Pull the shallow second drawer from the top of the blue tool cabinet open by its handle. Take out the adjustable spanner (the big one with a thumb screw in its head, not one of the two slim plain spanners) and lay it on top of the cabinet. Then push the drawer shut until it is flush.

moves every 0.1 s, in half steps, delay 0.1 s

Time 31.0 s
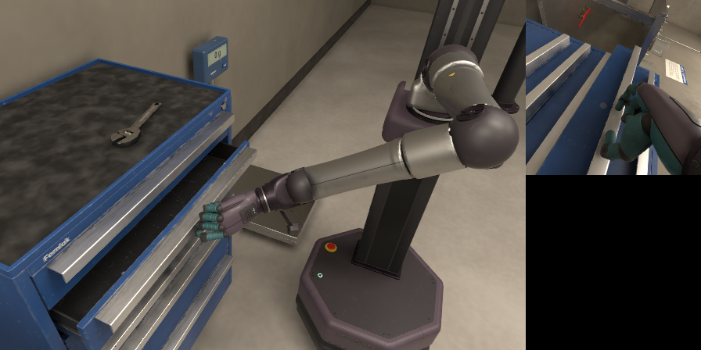C538 R470652401414534538459500409022t516521607i516573608m506544574r490541566l479539560e588577375

R429494534
R445494527
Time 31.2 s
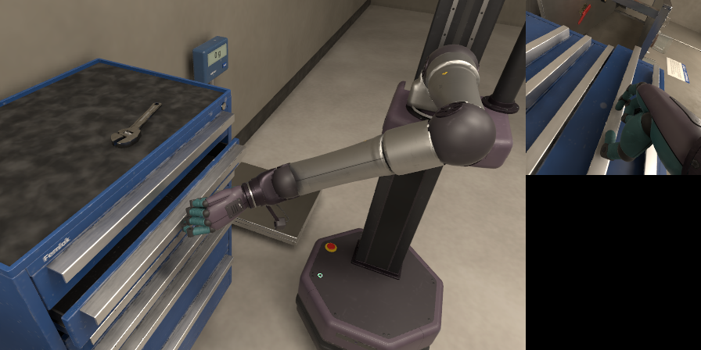C538 R463652404414534538460500409023t516521607i516574608m506544574r490541566l479539560e581578377

R456494522t500499500
R466494517
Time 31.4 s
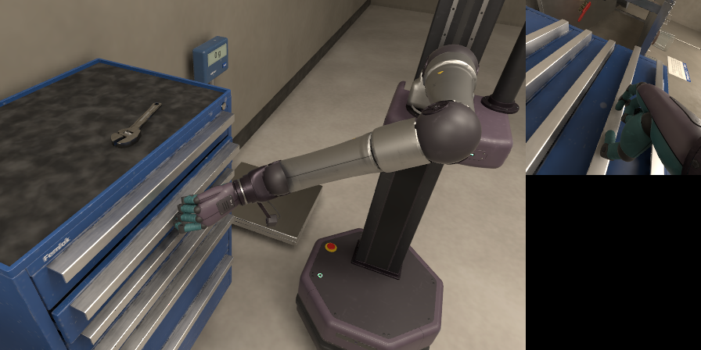C538 R459652406414534538460500409023t516521607i516574608m506544574r490541566l479539560e576578379

R471496514
R481496508
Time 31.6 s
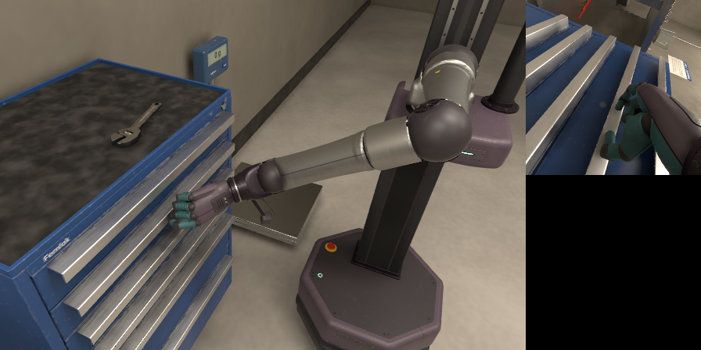C538 R457652407414534538459500409023t516521607i516574608m506544574r490541566l479539560e573579381

hold
hold
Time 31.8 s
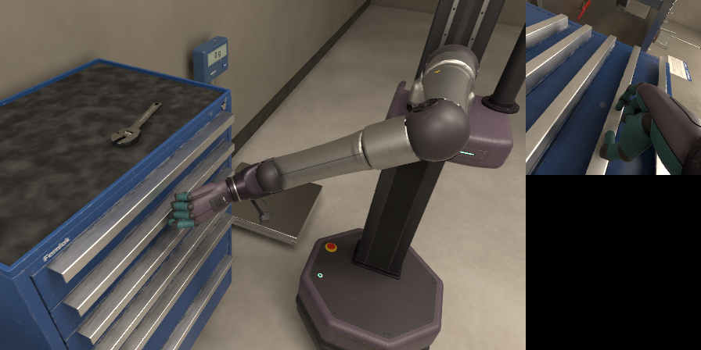C538 R456652407414534538460500408023t517520606i517573607m506544574r490541566l479539560e572579381

R487498507i500501501
Rt500501501
hold
R498498504t498491507i498513509
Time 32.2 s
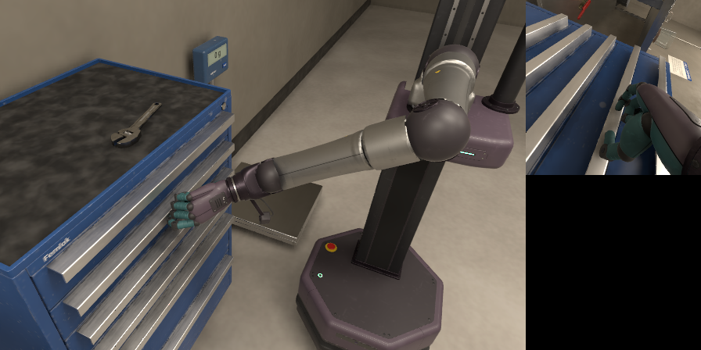C538 R456652407414534538460500409023t517520606i517573607m506544574r490541566l479539560e572579381

R513498498t497482516i497527518
R536496489t496470516i498533515
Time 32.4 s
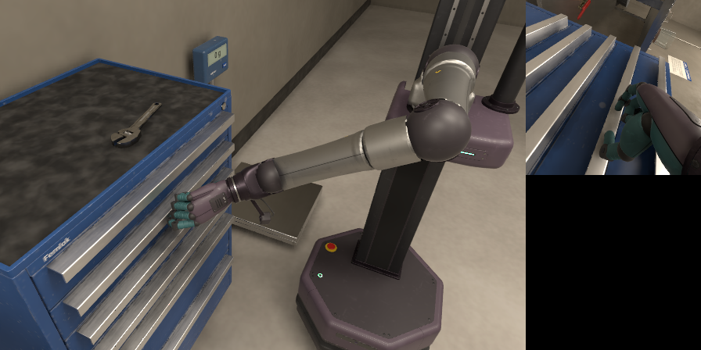C538 R457652407414534538460500408025t517518609i517574611m506544574r490541566l479539560e573579381

R556488482t497467506i500529509
R572482470t500482501i502516500
